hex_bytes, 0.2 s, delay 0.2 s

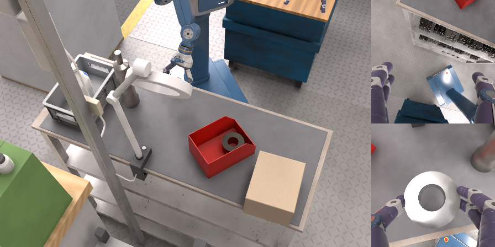R -116 1413 1118, -32 82 -48, -84 0 55, 81, tips 0 -52 145, 12 46 147, -12 45 146. L 418 1172 1311, -20 92 -33, -98 -16 15, 126, tips 0 75 145, 12 -74 147, -12 -74 147. Camera 2531, -4 84 54, 100 5 0

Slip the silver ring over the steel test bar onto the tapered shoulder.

8378087BD7DB80982D7A78008008008008008008008008007F08037F2800800800000800800800800800800800800800
